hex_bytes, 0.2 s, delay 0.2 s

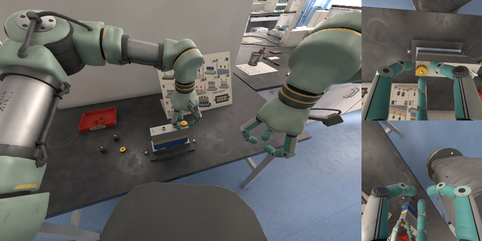R 222 304 210, 0 100 0, -69 0 -73, 24, tips 0 -20 132, 18 10 133, -17 10 132. L 11 368 355, 0 100 0, -64 0 -77, 41, tips 0 29 146, 24 -14 147, -25 -14 147. Base. Head 3 45. Camera 1335, 0 71 70, 100 0 0

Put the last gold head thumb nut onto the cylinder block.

7FE7FC802800800800D418008008008008008008008008007C88277347FA8026A4B398007F27FC800800800800800800800800800800800
